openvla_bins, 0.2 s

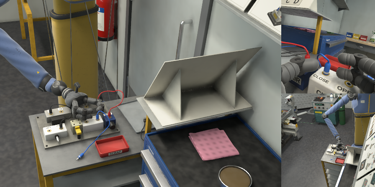R -201 86 1653, 74 42 -52, -66 28 -70, 33, tips 0 -28 159, 15 27 160, -15 27 160. Base. Camera 1116, 6 -82 -57

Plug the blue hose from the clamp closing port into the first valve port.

122 111 123 128 128 128 67 128 128 128 128 128 128 128 128 128 128 128 128
